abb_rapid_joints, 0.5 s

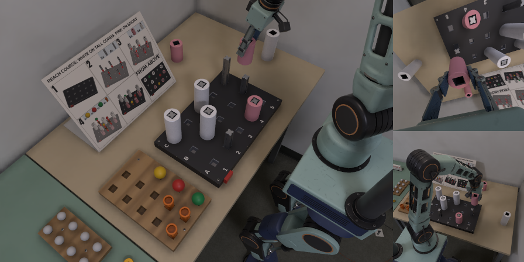R joints 34 11 6 122 9 35 -33, 433 -186 239, 25 -1 -97, 4 100 0, 50. Torso joints 400. Camera 84 574 929, 33 -46 -82, -80 -59 0
MoveAbsJ [33.9,10.7,5.8,122.0,8.9,34.7,-32.9], vmax, fine, tool0;
g_MoveTo 50.2;
Set_torso [399.6];

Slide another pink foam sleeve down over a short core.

MoveAbsJ [34.7,13.8,6.2,128.7,11.0,25.6,-35.9], vmax, fine, tool0;
g_MoveTo 40.5;
